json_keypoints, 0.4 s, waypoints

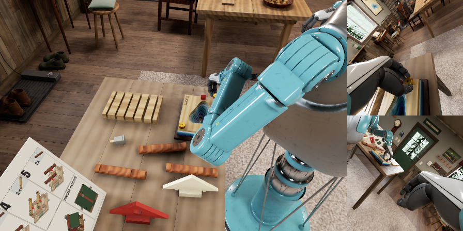R 340 -414 203, 16 30 -94, 47 81 34, 12, tips 16 33 125, 21 60 126, 4 60 125. L 371 122 85, 0 0 -100, -99 16 0, 16, tips 15 -31 124, 24 -64 125, 6 -62 125. Base. Camera -130 717 748, 55 -42 -72, -60 -80 1
{"right": {"points": [320.1, -449.1, 316.4, 332.4, -426.5, 198.1, 347.4, -400.6, 208.9], "thumb": [15.5, 33.4, 124.7], "index": [21.1, 60.4, 125.9], "middle": [3.8, 60.0, 125.5]}, "left": {"points": [370.8, 121.4, 205.2, 353.3, 124.5, 85.1, 389.3, 118.6, 85.2], "thumb": [14.9, -31.4, 124.0], "index": [23.9, -64.0, 124.9], "middle": [6.4, -61.8, 125.4]}, "base": [0.0, 0.0, 0.000]}

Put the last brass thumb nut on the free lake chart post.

{"right": {"points": [320.1, -449.1, 316.4, 332.6, -426.2, 198.2, 347.3, -400.8, 208.8], "thumb": [15.7, 33.9, 124.2], "index": [21.1, 60.8, 125.8], "middle": [4.1, 60.0, 125.7]}, "left": {"points": [369.2, 119.3, 199.7, 360.0, 121.0, 79.7, 379.7, 117.8, 79.8], "thumb": [15.9, -43.9, 120.4], "index": [22.4, -57.9, 123.5], "middle": [6.4, -56.0, 122.2]}}
